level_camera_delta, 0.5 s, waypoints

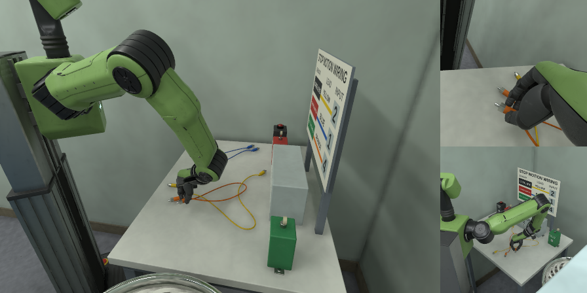R -121 487 611, -16 99 5, -48 -12 87, 7, tips 14 36 124, 23 58 125, 6 58 126, -10 43 56. Base. Camera 1406, -1 45 89, 100 2 0

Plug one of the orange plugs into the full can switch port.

R521484478530484484493t501521492i499493497m499488494r500500500 B500500500
